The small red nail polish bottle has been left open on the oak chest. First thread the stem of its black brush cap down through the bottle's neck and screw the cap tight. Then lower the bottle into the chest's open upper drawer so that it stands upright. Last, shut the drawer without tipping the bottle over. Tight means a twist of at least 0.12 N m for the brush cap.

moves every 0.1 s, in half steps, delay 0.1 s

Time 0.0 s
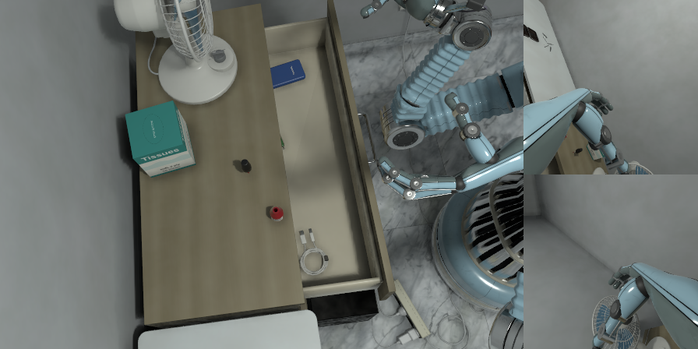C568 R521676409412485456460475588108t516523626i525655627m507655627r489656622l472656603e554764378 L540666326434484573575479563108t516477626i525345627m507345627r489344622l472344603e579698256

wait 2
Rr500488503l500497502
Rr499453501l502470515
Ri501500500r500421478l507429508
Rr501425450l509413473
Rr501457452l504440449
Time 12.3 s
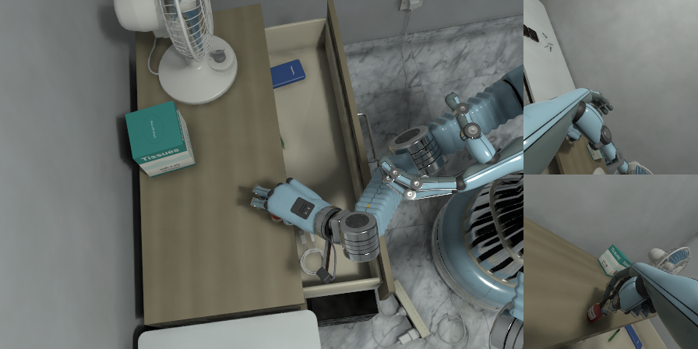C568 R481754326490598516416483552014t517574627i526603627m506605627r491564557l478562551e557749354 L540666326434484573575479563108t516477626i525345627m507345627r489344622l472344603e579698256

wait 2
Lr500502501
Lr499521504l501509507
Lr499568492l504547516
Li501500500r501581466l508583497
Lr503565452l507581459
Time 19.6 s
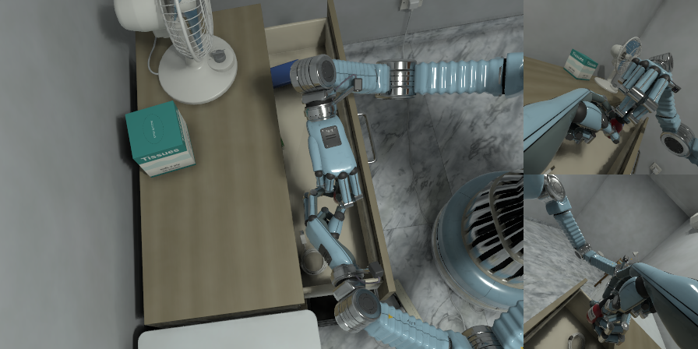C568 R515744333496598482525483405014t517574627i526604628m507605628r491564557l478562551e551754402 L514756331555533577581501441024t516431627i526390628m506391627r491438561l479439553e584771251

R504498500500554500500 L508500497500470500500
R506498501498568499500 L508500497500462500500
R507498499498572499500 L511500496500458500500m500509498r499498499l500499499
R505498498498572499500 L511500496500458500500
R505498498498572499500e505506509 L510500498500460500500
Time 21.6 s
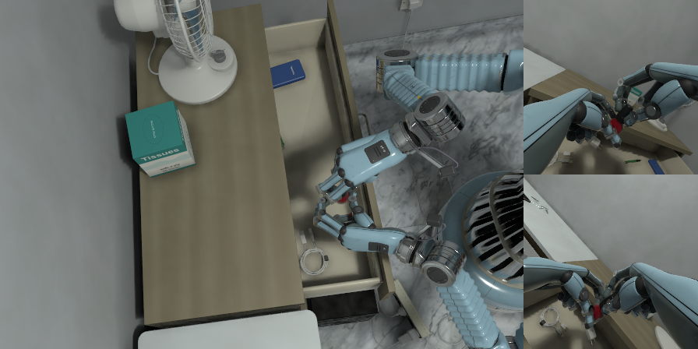C568 R516744333482598499411483459014t517574627i526604628m506605628r491564557l478562551e552753407 L516756331485532593599501515039t516438627i526383628m507383627r490437566l479439557e601785246

R500500504500448500500 L496500500498530499500l501500502
R498500504499434502500 L494500499498538499500l500500502
R498498504499428502500 L492498498501542498500l500500502
R497498505499426502500 L489498495501540498500i500500499l501500502e480444482
R497498505499426502500 L487496494500538500500l501500502e473486512
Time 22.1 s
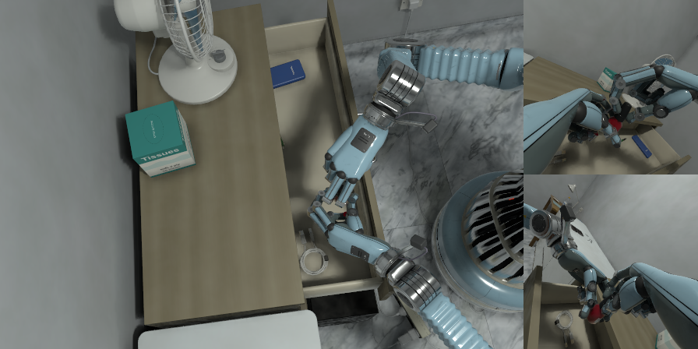C568 R516744333485598491448484416014t517574627i526604628m506605628r491564557l478562551e557758419 L516756331517533593598500482039t516438627i526383628m507383627r491437571l479439561e600769236

R497498503500428500500 L489496499500540500500l501500502
R497498501500428500500 L492496503500540500500
R497498501499430502500 L494496504500540500500
R497498501499442502500 L496498505500534500500
R500498500500456500500 L497498503500524500500t500495499i500505500m500505500
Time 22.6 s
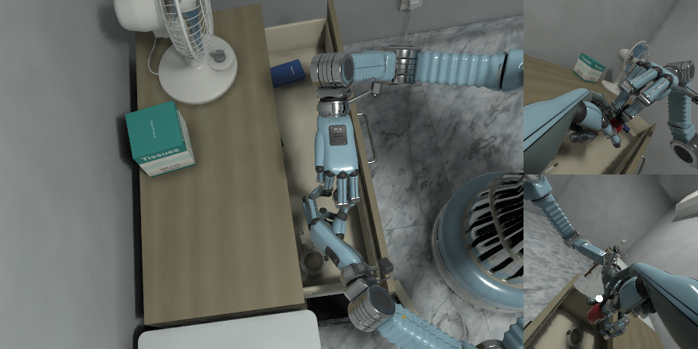C568 R515744333493598482513483402014t517574627i526604628m506605628r491564557l478562551e554755413 L515756331550532580585500447039t516438627i526383627m507383627r491437572l479439562e589769244

R503498499500476500500 L499498502499512502500
Lt500495499i500505500m500505500
L500498500500500500500t500496502i500505500m500505500
R500500500502504501500 L501500498500498500500t500501500i500505500m500501500
R500500500500518500500 L503500499500490500500t500498499i500501500m500501499
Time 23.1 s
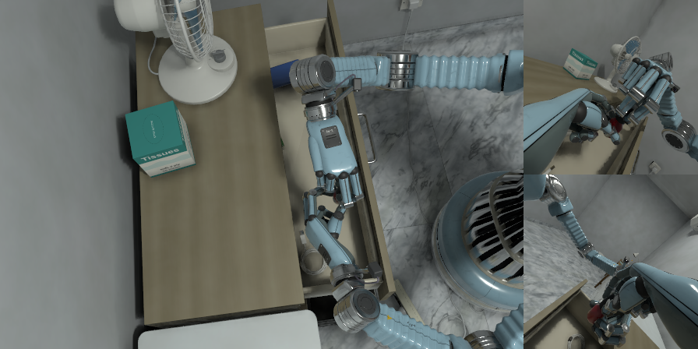C568 R516744333496598481527483405014t517574627i526604628m506605628r491564557l478562551e551751407 L515756331557533576580500440027t516433628i526389627m507389628r491437572l479439562e584768249

R502500501500536500500 L503500497500480500500t500493498i499503500m500504499r500500497l501500498
R504498502501554498500 L508498497500470500500t501486497i499505499m500507498r500501496l501500496
R504498500498566499500 L509500495500462500500t501486497i499507498m499508498
R507498499498572499500e526522545 L509500495500458500500t502487497i499509498m499510498r500500496l501500496
R507498499498572499500 L510500498500458500500r500500496l501500497
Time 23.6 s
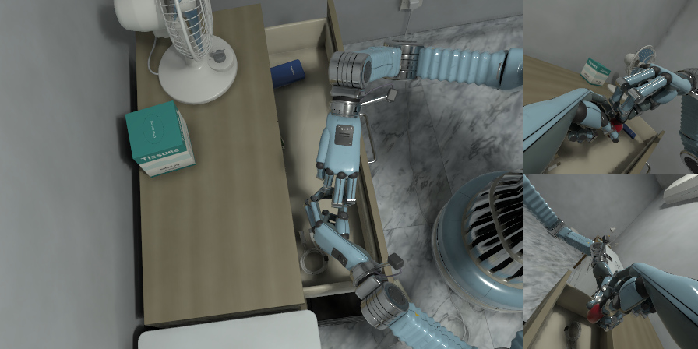C568 R516745333489598485482484403014t516574627i526604628m506605628r491564557l478562551e556757417 L515756331535533588593500463023t515429626i525390627m507389627r491438568l480439559e593768241

R506498496498570499500 L510500498500460500500r499500496l501500497
R506498496498568499500 L511500501500464500500r499500496l500500497
R503498497500568500500 L510500502502464501500
R502498496500570500500e472474452 L506500501502460501500i499509498r500500496l500500497
R502496496500562500500 L505498498502464501500
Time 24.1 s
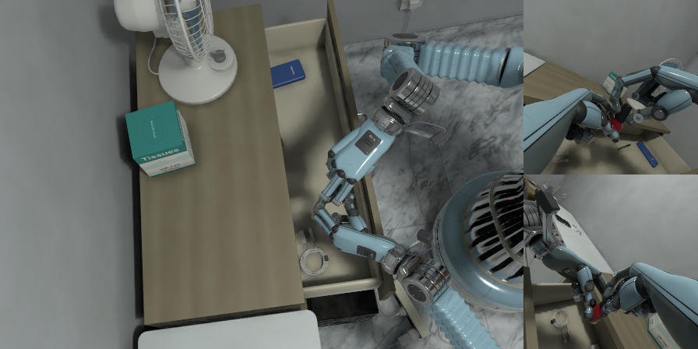C568 R516745333483598493430483431014t516574627i526604628m506604628r491564557l478562551e557755420 L516756331504533594600501495023t516429626i525390627m507389628r491439563l479439554e601767234

R502496496500548500500e475468453 L503498499500472500500t501490498i499508498m500508497
R503496499500528500500 L500498500500484500500t500496499i500503499m500503499r500500501l500499500
Lt500501500i500499500m500499500r500500502l500500501
L500502500501498498500t500502500i500497500m500497500
Lt500504501i500495500m500495500
